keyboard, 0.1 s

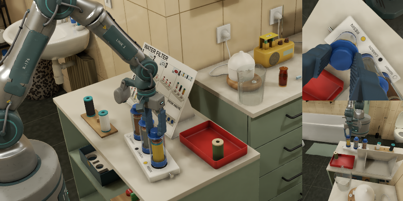R -87 874 1309, 0 100 0, -80 0 60, 37. Base. Camera 1838, -5 50 86, 100 10 0

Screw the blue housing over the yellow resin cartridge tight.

> d4 w2 e13 x37
